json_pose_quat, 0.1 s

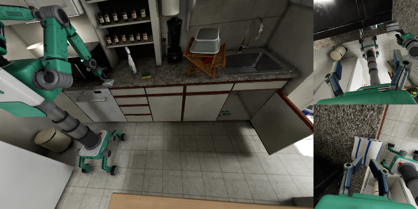R 442 -248 966, 29 0 -96, -96 -1 -29, 21. L 474 -2 1290, 0 0 -100, 0 -100 0, 116. Base. Camera -467 -941 1581, 65 14 -75, 8 -99 -12
{"right": {"position": [0.442, -0.248, 0.966], "rotation": [0.102, -0.703, 0.697, -0.103], "gripper": 0.021}, "left": {"position": [0.474, -0.002, 1.290], "rotation": [0.001, -1.000, 0.000, 0.001], "gripper": 0.116}, "base": [0.000, 0.000, 0.000]}

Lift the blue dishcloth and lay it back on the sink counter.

{"right": {"position": [0.421, -0.250, 0.965], "rotation": [0.160, -0.693, 0.684, -0.159], "gripper": 0.026}, "left": {"position": [0.474, -0.003, 1.290]}}
